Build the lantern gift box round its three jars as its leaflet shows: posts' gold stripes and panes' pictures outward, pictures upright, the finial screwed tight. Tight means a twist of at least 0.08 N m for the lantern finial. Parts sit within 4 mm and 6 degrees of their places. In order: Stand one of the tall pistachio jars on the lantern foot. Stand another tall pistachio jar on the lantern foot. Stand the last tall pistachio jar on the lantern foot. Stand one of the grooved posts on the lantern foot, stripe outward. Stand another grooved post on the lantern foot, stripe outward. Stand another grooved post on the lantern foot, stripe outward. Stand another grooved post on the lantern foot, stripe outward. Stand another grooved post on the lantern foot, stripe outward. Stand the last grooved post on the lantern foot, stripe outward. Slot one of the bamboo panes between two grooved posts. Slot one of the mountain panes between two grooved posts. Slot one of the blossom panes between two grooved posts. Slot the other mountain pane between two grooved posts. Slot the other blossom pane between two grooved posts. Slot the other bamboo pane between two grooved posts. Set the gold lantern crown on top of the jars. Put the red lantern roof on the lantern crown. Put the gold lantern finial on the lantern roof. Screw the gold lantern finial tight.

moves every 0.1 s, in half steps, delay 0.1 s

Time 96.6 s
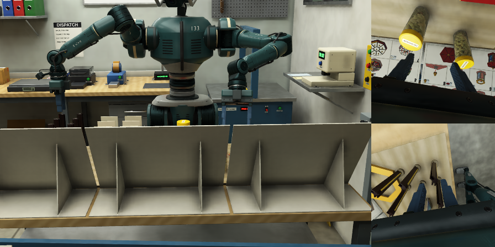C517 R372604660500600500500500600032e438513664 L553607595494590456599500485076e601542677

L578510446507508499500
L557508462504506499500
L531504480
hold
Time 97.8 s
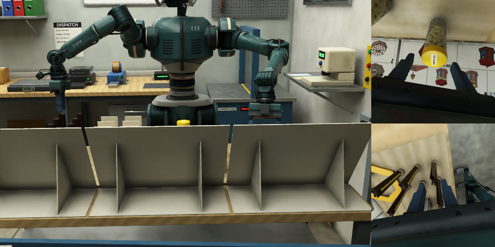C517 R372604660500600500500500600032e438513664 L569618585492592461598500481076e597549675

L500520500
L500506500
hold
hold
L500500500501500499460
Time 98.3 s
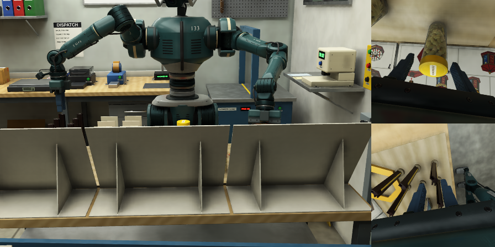C517 R372604660500600500500500600032e438513664 L569622585492592461598500481076e596551675

L500500500500500500460
L500500500500500500460
L501500501500500500460
L500500500500500500460
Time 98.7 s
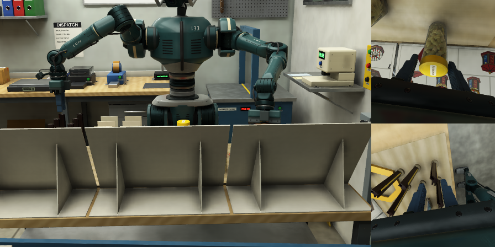C517 R372604660500600500500500600032e438513664 L570622585493592461598500481052e596551675

L500500500500500500490
L500500500500500500490
L500500500500500500490
L500482500
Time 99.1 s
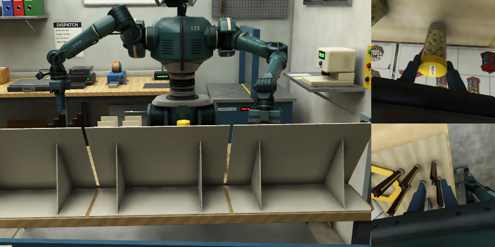C517 R372604660500600500500500600032e438513664 L570622585493592461598500481051e596551675

L500450500
L497414500
L491388505500504500500
L478384520500508500500
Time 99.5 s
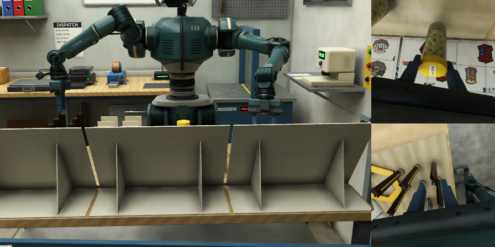C517 R372604660500600500500500600032e438513664 L569609585492592461598500480050e598546675

Re500502500 L460394539500516500500e527446518
L441410557500522500500e527452524
L424424571500528500500
L415444579500532500500
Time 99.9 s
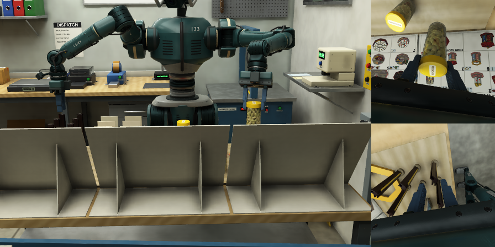C517 R372605660500600500500500600032e438513664 L559588594488592462595499468050e604535679

L408454586500534500500
L406464590501534501500
L405470592501536501500
L405474589501536501500
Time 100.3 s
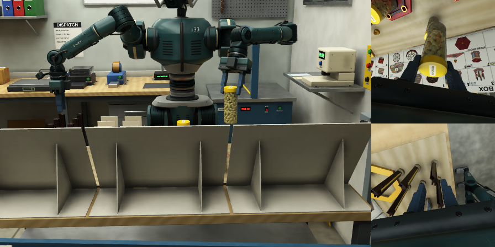C517 R372604660500600500500500600032e439513664 L540578613478591466584500446050e607530682

L403478590500536500500
L406482590501536499500e480482483
L411488589503534500500e473484479
L415498582501532501500e471492477
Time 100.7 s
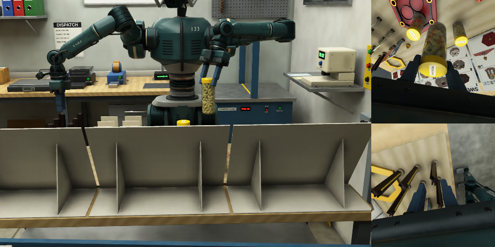C517 R372604660500600500500500600032e438513664 L518573634470592474564500424050e603527679

L427516571501528501500e469498477
L445532552500520500500e473508479
L470550530500510500500e488522487
L489572512501504501500e492536491
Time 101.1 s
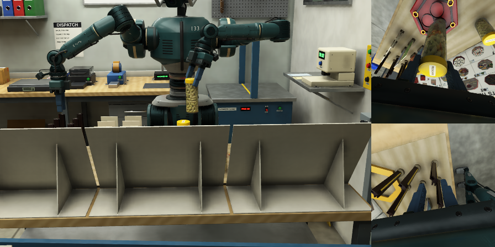C517 R372604660500600500500500600032e438513664 L506580646466592479552500415050e597528675

L497588503501502501500e497542494
L500598500
L500598500
L501592501
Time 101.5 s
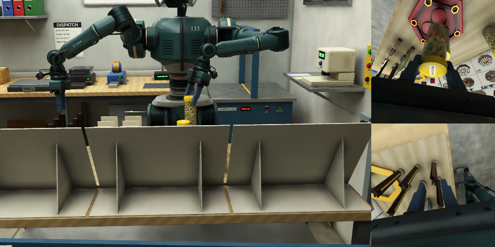C517 R372604660500600500500500600032e438513664 L505598646466592480552500414050e597536674

L501576501
L501550501
L501522501
hold
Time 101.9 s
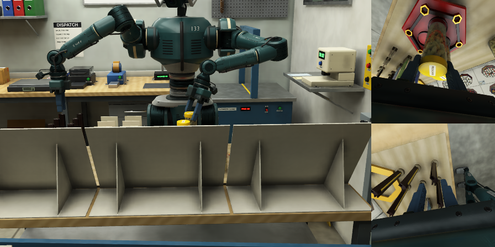C517 R372604660500600500500500600032e438513664 L506613647466592480552500414050e596546673

hold
L500498500
hold
L499504499
L499510499499500501500
L500514500
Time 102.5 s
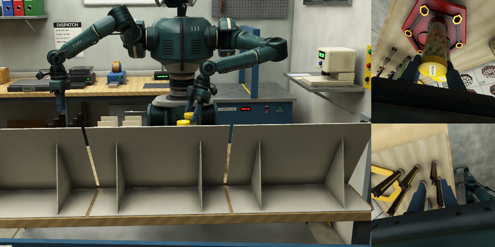C517 R372604660500600500500500600032e438513664 L505614646465592479552500414050e596546673

L500514500
L500516500
L500514500
L500508500
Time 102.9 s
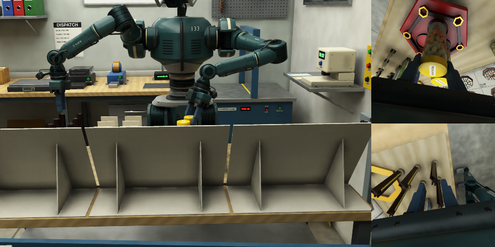C517 R372604660500600500500500600032e438513664 L505617646465592479552500414050e595548673

L500502500
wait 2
L500502500501500501526
hold
L500502500
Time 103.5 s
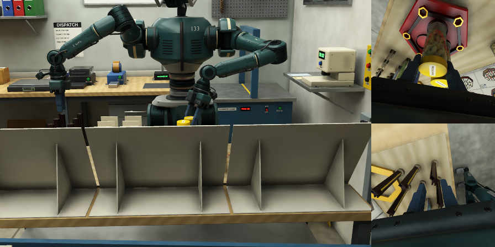C517 R372604660500600500500500600032e438513664 L505617646465591480552501414057e595548674

hold
hold
hold
L500484500
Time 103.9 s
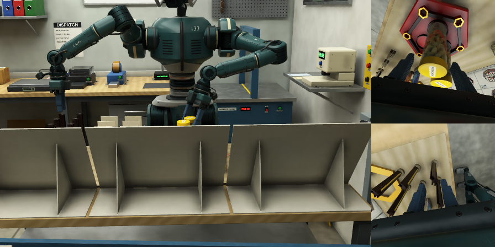C517 R372604660500600500500500600032e438513664 L505618646465591480552501414076e595549674

L500456500499500499500e503468497
L500440497
L502444496
L509460481501504499500
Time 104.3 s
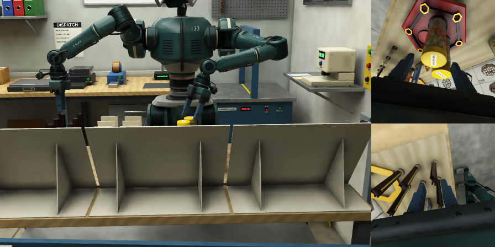C517 R372604660500600499500501600032e438513664 L505608646465591479552500414076e596542673

L525478456503506494500
L540492431505508490500
L553504412506512489500
L557512399506514489500
